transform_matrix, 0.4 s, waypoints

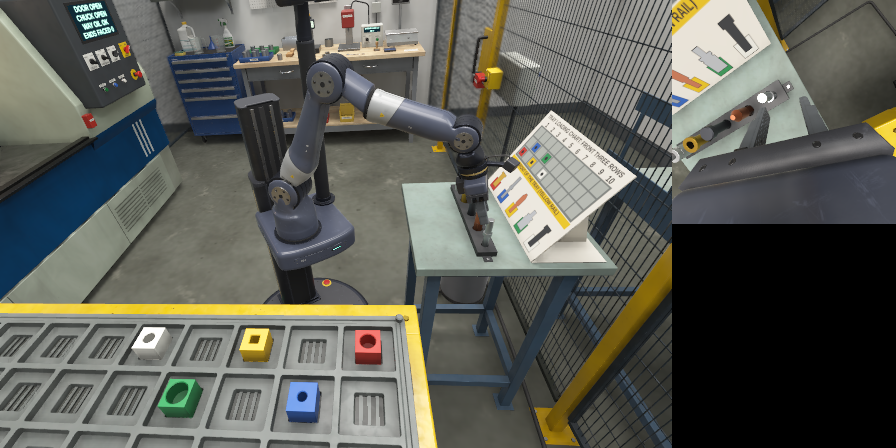R 478 381 151, 24 25 -94, 70 -71 -1, 46. Base. Camera 945 -230 678, -73 31 -61, 44 89 -8
matrix: 0.668 0.704 0.239 0.478 0.659 -0.710 0.250 0.381 0.345 -0.009 -0.938 0.151; gripper: 0.046
base: 0.000 0.000 0.000

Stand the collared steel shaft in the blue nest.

matrix: 0.667 0.707 0.235 0.476 0.660 -0.707 0.253 0.426 0.345 -0.013 -0.939 0.138
